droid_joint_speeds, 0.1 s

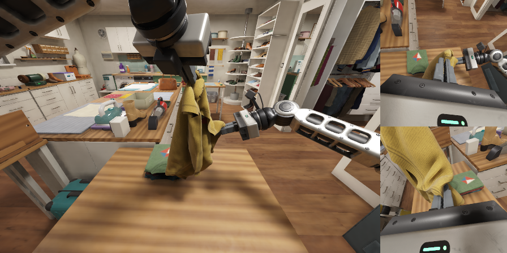R joints 79 46 -72 89 136 -54 -60, 510 -62 1087, 7 93 -37, 100 -8 0, 3. L joints 121 27 -74 110 79 -89 67, 442 22 1268, 75 -23 -62, -30 -95 -1, 4. Torso joints 404. Base. Head 3 28. Camera 131 5 1305, 88 5 -47, 5 -100 0

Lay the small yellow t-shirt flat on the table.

[0.26, 0.18, -0.11, 0.19, -0.04, -0.12, 0.24, 0.96, -0.22, 0.34, 0.19, 0.18, 0.23, 0.29, -0.50, 0.96, 0.023, 0.000, 0.000, 0.00, 0.00, 0.00]
